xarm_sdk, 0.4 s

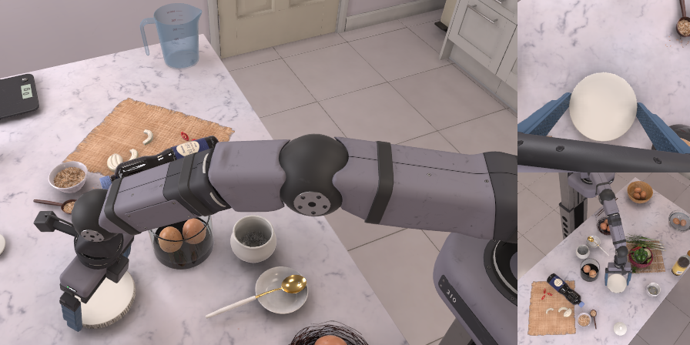R 609 -352 28, 19 -21 -96, -73 -68 0, 123. Camera 520 163 809, -27 -63 -73, -92 40 0
arm.set_servo_cartesian([609.2, -352.1, 27.9, -179.9, -16.4, -47.2])
arm.set_gripper_position(814)

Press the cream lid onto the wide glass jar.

arm.set_servo_cartesian([582.3, -369.5, 102.4, -179.9, -16.4, -47.2])
arm.set_gripper_position(651)
